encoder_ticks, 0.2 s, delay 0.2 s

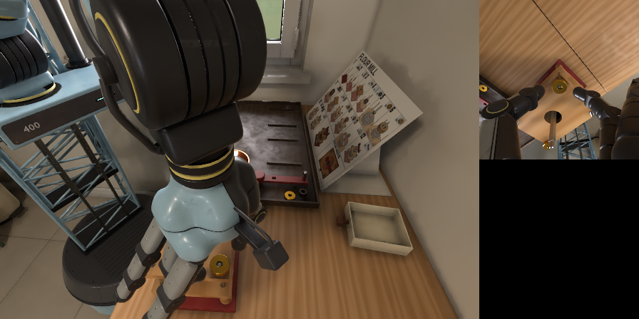R joints -15 40 -26 90 20 55 88, 787 -36 1041, 0 0 -100, -27 -96 0, 48, tips 0 -37 176, 30 121 160, 0 35 178, -30 122 159. Torso joints 555. Camera 912 -141 1364, -46 60 -66, 81 59 -3
1881,2503,1755,3074,2273,2670,3054,48,0,-37,176,30,121,160,0,35,178,-30,122,159,555

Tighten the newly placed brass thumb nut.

1881,2503,1755,3074,2273,2670,3053,152,0,-91,177,30,125,156,0,91,178,-30,126,156,555
